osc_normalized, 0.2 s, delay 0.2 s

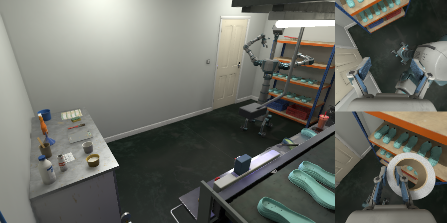R 548 -227 1300, 73 25 -64, 31 -95 -1, 21. L 229 202 1529, 33 -29 -90, -71 -70 -3, 96. Base. Camera -3656 -850 1972, 68 59 -43, 66 -75 0

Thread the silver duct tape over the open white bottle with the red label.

[0.007, -0.023, -0.007, 0.004, 0.002, 0.000, 0.99, 0.008, -0.027, 0.002, 0.006, 0.002, 0.000, -1.00, -0.049, 0.037, 0.022]
